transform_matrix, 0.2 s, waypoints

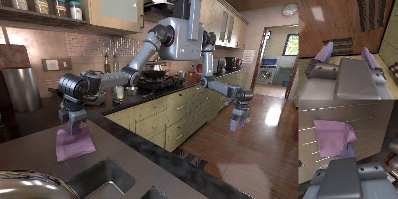R 256 -793 963, -33 -11 -94, -88 -31 35, 3. L 453 101 828, 0 0 -100, 0 -100 0, 94. Base. Camera 846 -799 1260, -81 50 -30, 52 85 1
right matrix: 0.330 -0.885 -0.330 0.256 -0.944 -0.313 -0.105 -0.793 -0.010 0.346 -0.938 0.963; gripper: 0.003
left matrix: 1.000 0.000 0.000 0.453 0.000 -1.000 0.001 0.101 0.000 -0.001 -1.000 0.828; gripper: 0.094
base: 0.000 0.000 0.000

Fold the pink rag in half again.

right matrix: 0.329 -0.855 -0.400 0.272 -0.944 -0.302 -0.130 -0.787 -0.009 0.420 -0.907 0.959; gripper: 0.000
left matrix: 1.000 0.000 0.000 0.454 0.000 -1.000 0.000 0.101 0.000 0.000 -1.000 0.828
